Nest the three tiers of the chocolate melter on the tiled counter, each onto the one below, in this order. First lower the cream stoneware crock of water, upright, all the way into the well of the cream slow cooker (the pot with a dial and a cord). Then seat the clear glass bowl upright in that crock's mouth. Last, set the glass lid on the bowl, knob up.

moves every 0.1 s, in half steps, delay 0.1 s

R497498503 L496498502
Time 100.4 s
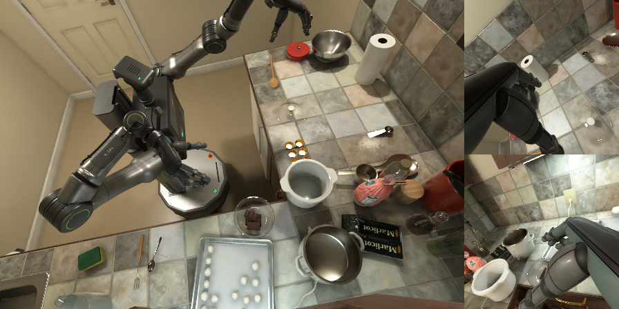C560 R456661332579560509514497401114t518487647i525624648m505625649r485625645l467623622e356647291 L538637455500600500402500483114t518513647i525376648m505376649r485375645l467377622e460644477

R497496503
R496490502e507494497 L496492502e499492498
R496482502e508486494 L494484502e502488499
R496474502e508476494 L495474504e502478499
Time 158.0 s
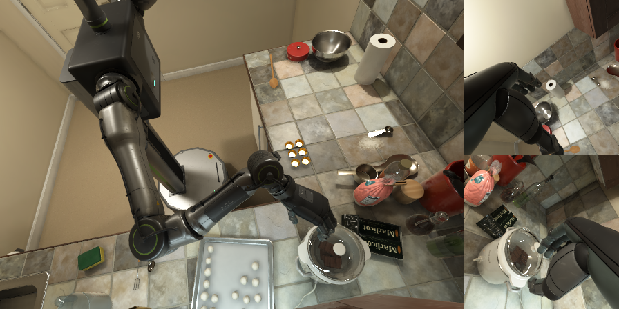C560 R534669283502594465597491479050t518522647i525589649m505590649r485590645l467593630e432642271 L538544455500600500402500483114t518513647i525376648m505376649r485375645l467377622e460552478

hold
hold
hold
hold
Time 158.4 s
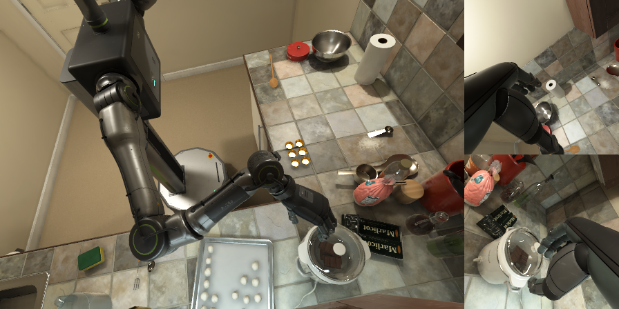C560 R534669283501594466597491479050t518522647i525589649m505590649r485590645l467593630e432642271 L538544455500600500402500483114t518513647i525376648m505376649r485375645l467377622e460552478

done
